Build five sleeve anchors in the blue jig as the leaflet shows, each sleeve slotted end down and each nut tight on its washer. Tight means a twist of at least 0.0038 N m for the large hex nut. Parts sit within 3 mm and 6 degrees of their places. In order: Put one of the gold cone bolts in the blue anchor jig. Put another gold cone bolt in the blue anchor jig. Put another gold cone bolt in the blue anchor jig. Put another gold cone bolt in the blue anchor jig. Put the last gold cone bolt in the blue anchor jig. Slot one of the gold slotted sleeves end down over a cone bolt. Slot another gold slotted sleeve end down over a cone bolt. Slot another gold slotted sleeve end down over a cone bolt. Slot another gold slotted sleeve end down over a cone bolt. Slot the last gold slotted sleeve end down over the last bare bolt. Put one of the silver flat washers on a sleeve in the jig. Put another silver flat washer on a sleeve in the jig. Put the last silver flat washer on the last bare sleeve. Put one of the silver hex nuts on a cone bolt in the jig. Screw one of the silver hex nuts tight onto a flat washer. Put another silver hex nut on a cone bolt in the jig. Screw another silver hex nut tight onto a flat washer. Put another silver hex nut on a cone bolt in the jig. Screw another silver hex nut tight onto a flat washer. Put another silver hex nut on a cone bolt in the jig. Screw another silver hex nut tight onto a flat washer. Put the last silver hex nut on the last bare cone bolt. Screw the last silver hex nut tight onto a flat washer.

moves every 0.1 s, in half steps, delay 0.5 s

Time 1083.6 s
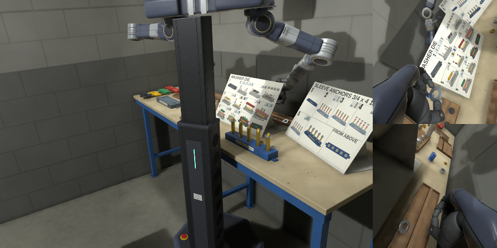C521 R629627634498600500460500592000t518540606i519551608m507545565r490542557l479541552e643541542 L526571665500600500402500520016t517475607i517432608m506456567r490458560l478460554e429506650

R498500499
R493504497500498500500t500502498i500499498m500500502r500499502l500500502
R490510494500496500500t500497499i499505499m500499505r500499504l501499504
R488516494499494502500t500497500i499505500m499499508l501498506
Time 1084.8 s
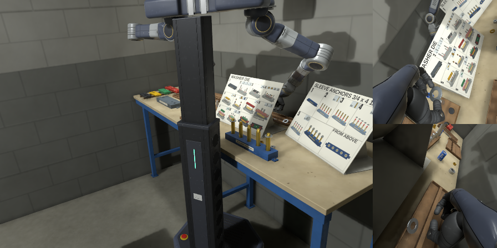C521 R626636633498600499453500588005t517532606i518562608m506544573r490539563l479539559e640547544 L526571665500600500402500520016t517475607i517432608m506456567r490458560l478460554e429506650

R493510496
R495506497
hold
hold
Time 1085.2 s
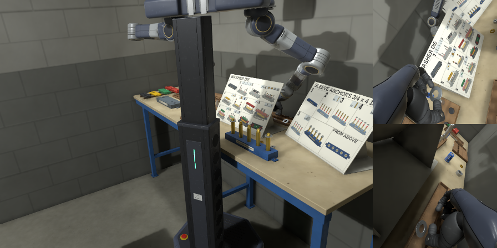C521 R622641632497600498448500586017t517524607i517570608m506544574r490540565l479539560e638551545 L526571665500600500402500520016t517475607i517432608m506456567r490458560l478460554e429506650

hold
R500500498
R500504498
R500508498
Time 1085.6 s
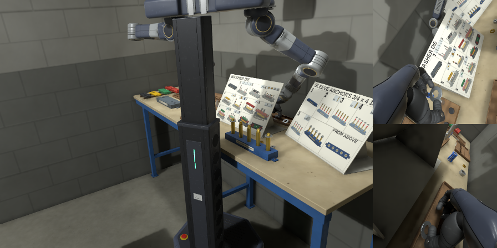C521 R621644631497600498448500585022t516521607i517573608m506544574r490540566l479539560e636553545 L526571665500600500402500520016t517475607i517432608m506456567r490458560l478460554e429507650

R498508499e500500508
R498508499
R500506498
R500504498
hold
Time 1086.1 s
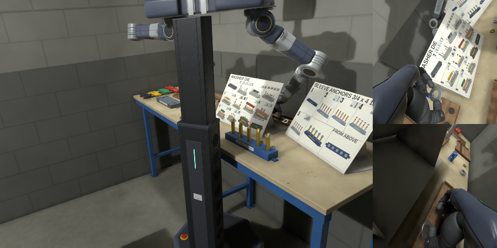C521 R621645631497600498447500585022t516521607i517573608m506544574r490540566l479539560e636553545 L526571665500600500402500520016t517475607i517432608m506456567r490458560l478460554e429507650

R498500500
R499500502
R497500505
R497500505
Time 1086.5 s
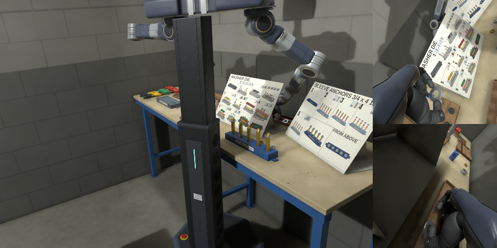C521 R620646631497600498447500585022t516521607i517573608m506544574r490540566l479539560e636554546 L526571665500600500402500520016t517475607i517432608m506456567r490458560l478460554e429506650

R497500507
R497500507t501499500
R499500504
R501502504
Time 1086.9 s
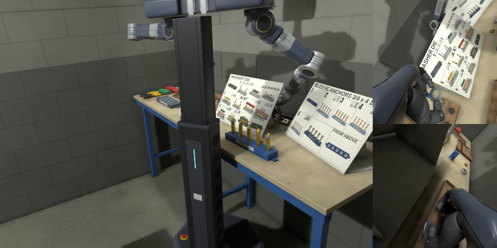C521 R621647632497600498448500585022t516521606i517573608m506544574r490540566l479539560e635554547 L526571665500600500402500520016t517475607i517432608m506456567r490458560l478460554e429506650

R503502503
R502502501
R502502501
R504502501t499500501
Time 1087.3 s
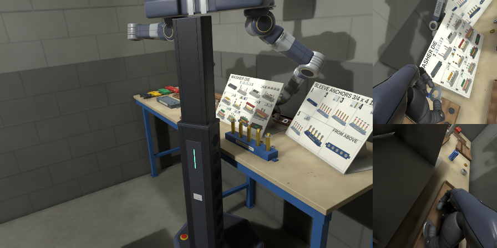C521 R620647634497600498448500585023t517521606i517573608m506544574r490540566l479539560e635554548 L526571665500600500402500520016t517475607i517432608m506456567r490458560l478460554e429507650

hold
R502502500
hold
Rt499500501
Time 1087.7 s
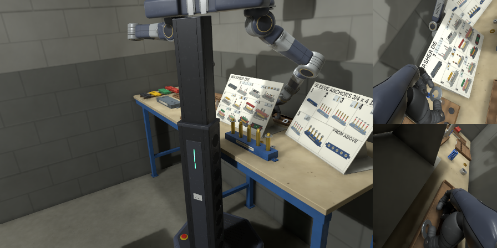C521 R621647635497600498448500585023t517520606i517573608m506544574r490540566l479539560e635555550 L526571665500600500402500520016t517475607i517432608m506456567r490458560l478460554e429507650

hold
hold
hold
R498498499
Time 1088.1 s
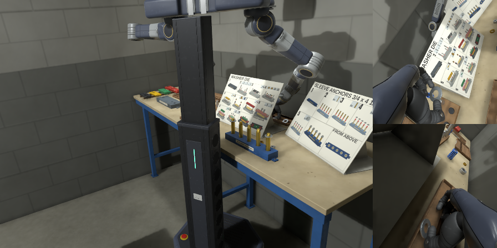C521 R621647635497600498448500585023t517521606i517573608m506544574r490540566l479539560e635555550 L526571665500600500402500520016t517475607i517432608m506456567r490458560l478460554e429507650

R498494499
R500492498
R501490496
R501488496
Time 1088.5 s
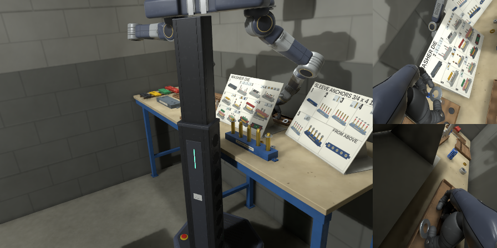C521 R621647635497600498448500585022t516521606i517573608m506544574r490540566l479539560e635555550 L526571665500600500402500520016t517475607i517432608m506456567r490458560l478460554e429507650

R501488494
R500488490
R501490485
R500492484
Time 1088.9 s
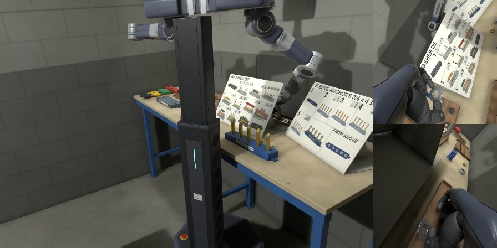C521 R621646635497600498448500585023t516520607i517573608m506544574r490540566l479539560e635555550 L526571665500600500402500520016t517475607i517432608m506456567r490458560l478460554e429507650

R502496481
R502498481
R501500479
R500502482e502496491
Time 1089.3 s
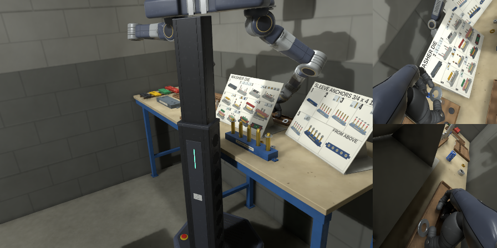C521 R622644634497600498448500585023t516520607i517573608m506544574r490540566l479539560e636553548 L526571665500600500402500520016t517475607i517432608m506456567r490458560l478460554e429506650

R501502485
R502500489
hold
hold
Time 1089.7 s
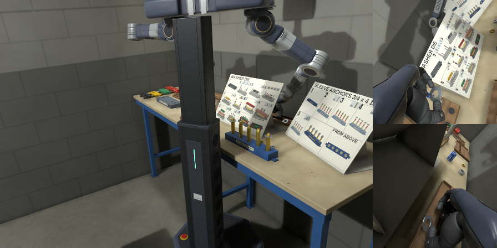C521 R622643630497600498448500585023t516520607i517573608m506544574r490540566l479539560e636553544 L526571665500600500402500520016t517475607i517432608m506456567r490458560l478460554e429506650

hold
R500500498
R501502496
R499504496
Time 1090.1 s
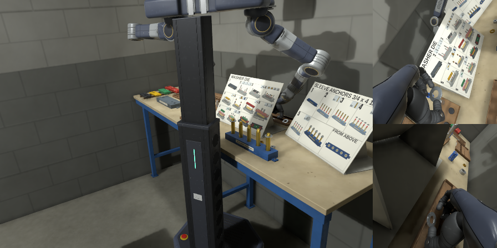C521 R622644627497600498448500585023t516520607i517573608m506544574r490540566l479539560e637552542 L526571665500600500402500520016t517475607i517432608m506456567r490458560l478460554e429506650

R499506496
R500506498
R500506498
R498504499
R498502499
hold
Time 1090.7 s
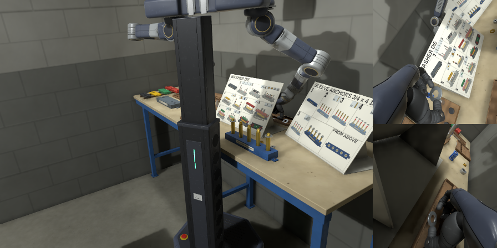C521 R622644627497600498448500585023t516520607i517573608m506544574r490540566l479539560e636553542 L526571665500600500402500520016t517475607i517432608m506456567r490458560l478460554e429506650

R500500498
hold
hold
R500500498
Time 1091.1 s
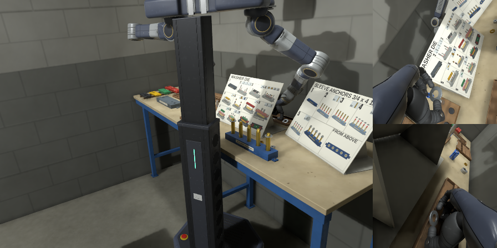C521 R622646627497600498448500585023t516520607i517573608m506544574r490540566l479539560e635554542 L526571665500600500402500520016t517475607i517432608m506456567r490458560l478460554e429506650

R500502498
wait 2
Rt501505499i500496500
Ri500495500
Rt501505500i501495500
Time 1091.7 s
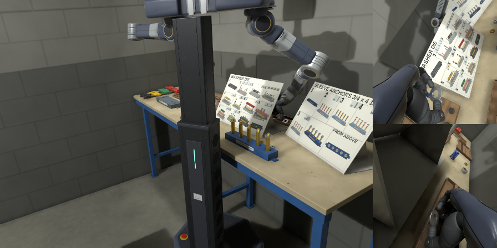C521 R622646627497600498448500585023t516520607i517573608m506544574r490540566l479539560e635554542 L526571665500600500402500520016t517475607i517432608m506456567r490458560l478460554e429506650

Ri501495500
Rt500499500i500497500
Rt500499499i500498499l500500499
Rt500502498i500497498m500500497r500500497l500500497
hold
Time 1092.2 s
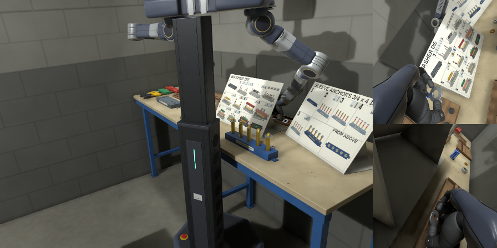C521 R622646627497600498448500585018t517524606i517570608m506544574r490540566l479539560e635554542 L526571665500600500402500520016t517475607i517432608m506456567r490458560l478460554e429506650

Rt500504499i501496499m500500497r500500497l500500497
Ri501495499m500500497r500500497l500500498
Rm500500497l500500498
Rm500500497r500500497l500501498
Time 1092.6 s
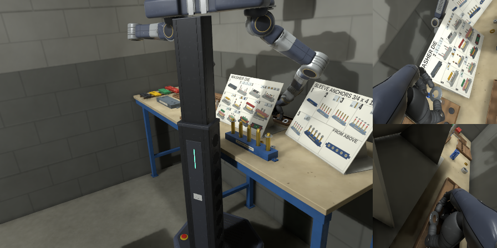C521 R622646627497600498448500585016t517524606i517567608m506544573r490540565l479539559e635554542 L526571665500600500402500520016t517475607i517432608m506456567r490458560l478460554e429506650

hold
Rm500500497r500501498l500501498
hold
R501498498
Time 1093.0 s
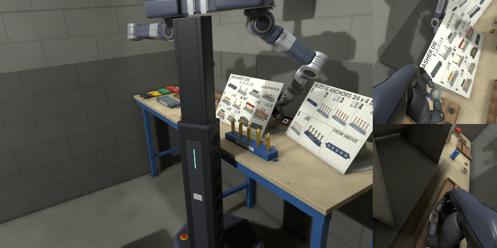C521 R622646627497600498448500585016t517525607i517568608m506544569r490540562l479539556e635554542 L526571665500600500402500520016t517475607i517432608m506456567r490458560l478460554e429506650

R504498499m500501499r499501499l500501499
R504498501
R502498501
R502498501
R504498501
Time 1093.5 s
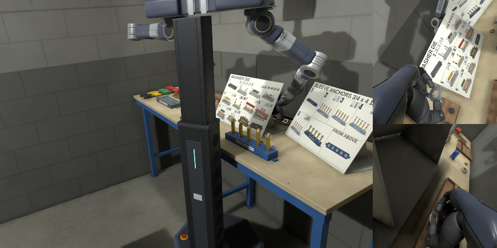C521 R622646627497600498448500585016t517525607i517568608m506544565r491541559l479540553e635554542 L526571665500600500402500520016t517475607i517432608m506456567r490458560l478460554e429506650

R504500501
hold
R501500498
hold
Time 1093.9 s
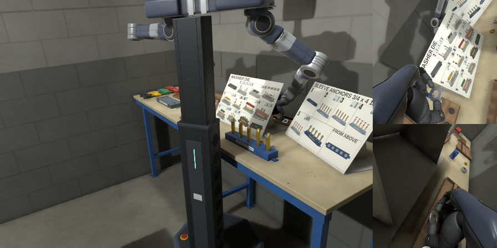C521 R623646627497600498448500585016t517525607i517568608m506545565r490542558l478541552e635554543 L526571665500600500402500520016t517475607i517432608m506456567r490458560l478460554e429506650

R500498498
hold
hold
R500500498
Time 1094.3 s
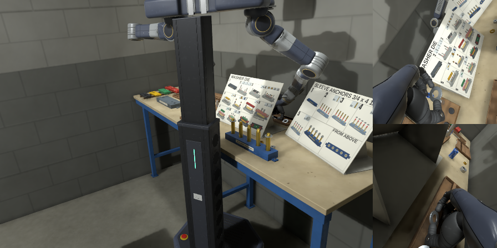C521 R624646628497600498448500585016t517525607i517568608m506545565r490542558l478541552e635554543 L526571665500600500402500520016t517475607i517432608m506456567r490458560l478460554e429506650

R500502498
R500504498
R500504500
R500504500
R500504498
R500504498
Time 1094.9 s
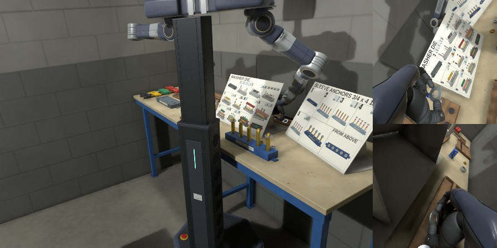C521 R624646628497600498448500585016t517525607i517568608m506545565r490542558l478541552e635554543 L526571665500600500402500520016t517475607i517432608m506456567r490458560l478460554e429506650

R498504499
hold
R500502498
hold
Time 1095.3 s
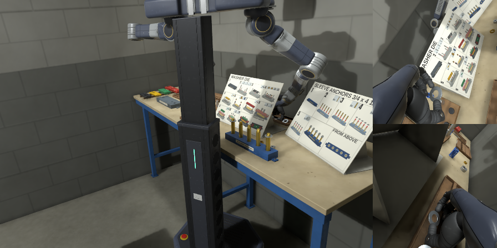C521 R624647628497600498448500585016t517525607i517568608m506545565r490542558l478541552e634555544 L526571665500600500402500520016t517475607i517432608m506456567r490458560l478460554e429506650

hold
Rt500501499i500498499
Rt500501500i500499500
Rt500498500i500502500
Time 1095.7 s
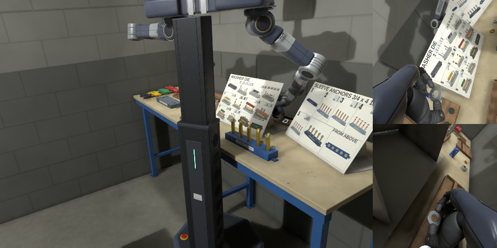C521 R624648628497600498448500585016t517525607i517567608m506545565r490542558l478541552e634556544 L526571665500600500402500520016t517475607i517432608m506456567r490458560l478460554e429506650

Rt500497500i500503500
Rt499495501i499505500
Rt499497500
Rt499497500
Rt500498500i500502501
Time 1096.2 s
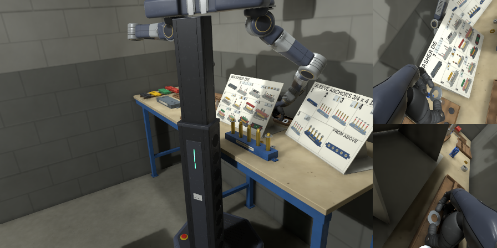C521 R624648628497600498448500585016t517525607i517568608m506545565r490542558l478541552e634556544 L526571665500600500402500520016t517475607i517432608m506456567r490458560l478460554e429506650

Rt500499500i500502501
hold
Ri500503501
hold
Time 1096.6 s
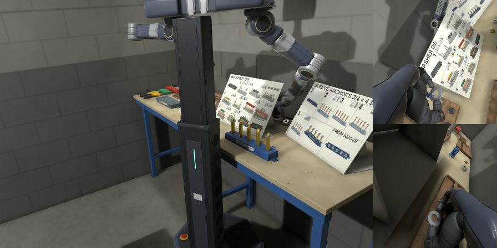C521 R624648628497600498448500585022t516521607i517571607m506545565r490542558l478541552e634556544 L526571665500600500402500520016t517475607i517432608m506456567r490458560l478460554e429506650

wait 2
R498502499
Rt500501500i499501502
hold
Rt500502500i500499500m500499509r500498508l501498507
R499504496t500501500i500501500m500500507r500498507l500498504
Rm500500506r500500504l500499503
Rm500500503r500500502l500500502
Rr500500502
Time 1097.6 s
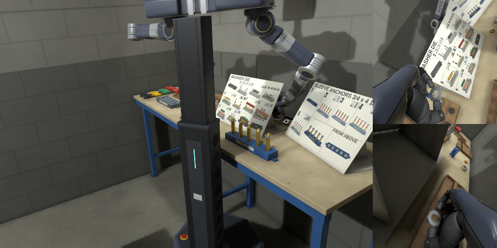C521 R624648628497600499448500585023t516520607i517572608m506545565r490542558l478541552e634556544 L526571665500600500402500520016t517475607i517432608m506456567r490458560l478460554e429506650

Ri499501501
Rt501504500i500497501l500500501
Rt501505500i501496500
Ri501495500
Ri500495500
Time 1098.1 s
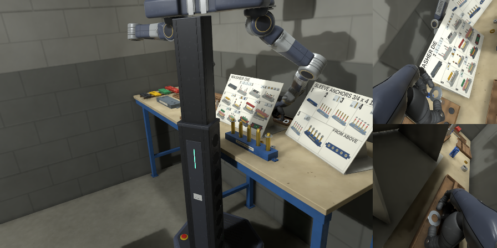C521 R624648628497600499448500585021t516521606i517572607m506544574r490540566l479539559e634556544 L526571665500600500402500520016t517475607i517432608m506456567r490458560l478460554e429506650

Ri500496500
Rt500499500i500499500
Rt500501499i500497499m500500498r500500497l501500498
Rt500502499m500500497
Rt500504499i500496499m500500497r500500497l501500497
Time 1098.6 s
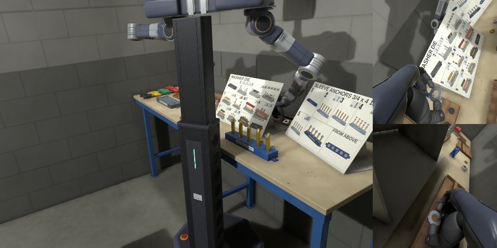C521 R624648628497600498448500585016t517525606i517569607m506544574r490540566l478539559e634556544 L526571665500600500402500520016t517475607i517432608m506456567r490458560l478460554e429506650

Rt500503499m500500497r500500497
Rm500500497r500500497l500500498
R500502498i501495499m500500497r500500497l500500498
R500500498
Rm500500497r500501498l500501498
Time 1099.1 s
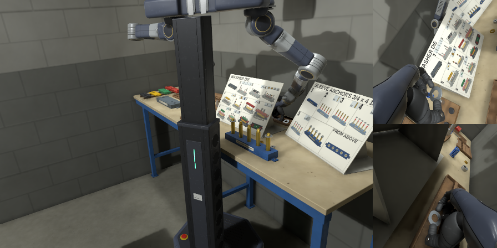C521 R624648628497600498448500585016t517525606i517568607m506544572r490540564l479539557e634556544 L526571665500600500402500520016t517475607i517432608m506456567r490458560l478460554e429506650

R500498498
hold
R500496498m500501498r500501498l500501499
hold
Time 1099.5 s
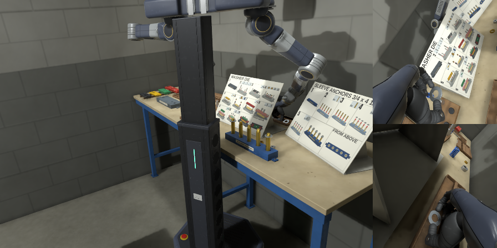C521 R624648628497600498448500585016t517525606i517568607m506544568r490540560l479539555e634556544 L526571665500600500402500520016t517475607i517432608m506456567r490458560l478460554e429506650

R500496498
hold
hold
hold
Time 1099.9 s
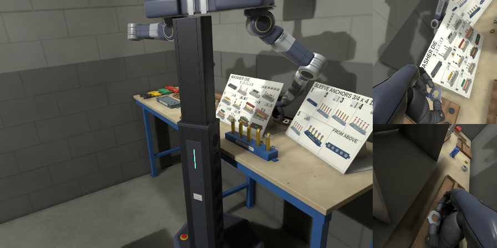C521 R624648628497600498448500585016t517525606i517568608m506544565r490541559l479541553e634556544 L526571665500600500402500520016t517475607i517432608m506456567r490458560l478460554e429506650

R500496498
hold
R501494498
R500490498
R500488498
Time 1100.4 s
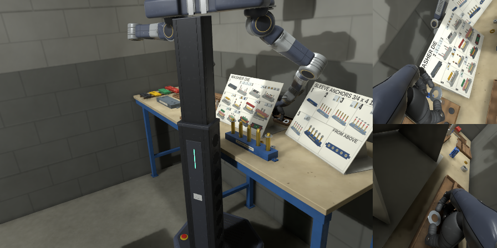C521 R624648628497600498448500585016t517525606i517568608m506545564r490541557l478541552e634555544 L526571665500600500402500520016t517475607i517432608m506456567r490458560l478460554e429506650

R500488498
R500488498e509488502
R500490498
R500492498
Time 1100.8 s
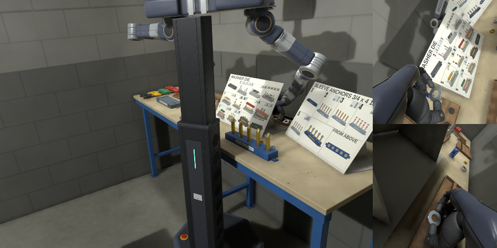C521 R624647628497600498448500585016t517525606i517568608m506545564r490541557l478541552e634555544 L526571665500600500402500520016t517475607i517432608m506456567r490458560l478460554e429506650

hold
hold
R498498499
hold
